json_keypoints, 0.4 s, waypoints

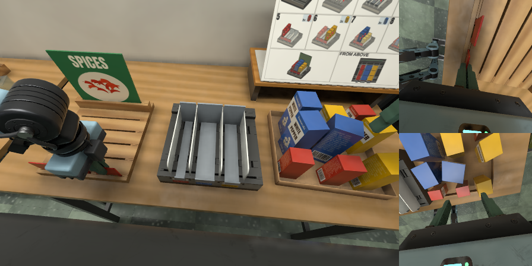R 411 -341 1033, 0 0 -100, -1 -100 0, 70. L 348 261 880, 0 0 -100, 100 -1 0, 2. Base. Camera 196 6 1273, 58 5 -81, 8 -100 0
{"right": {"points": [411.0, -341.2, 1152.6, 411.3, -296.2, 1032.6, 410.8, -386.1, 1032.6]}, "left": {"points": [348.0, 260.5, 999.8, 358.7, 260.5, 879.8, 336.9, 260.6, 879.8]}, "base": [0.0, 0.0, 0.000]}

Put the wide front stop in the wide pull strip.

{"right": {"points": [411.1, -341.5, 1152.6, 411.4, -296.4, 1032.6, 410.9, -386.4, 1032.6]}, "left": {"points": [349.5, 234.2, 1087.8, 359.4, 234.1, 967.8, 339.4, 234.3, 967.9]}, "base": [0.1, -0.2, 0.000]}
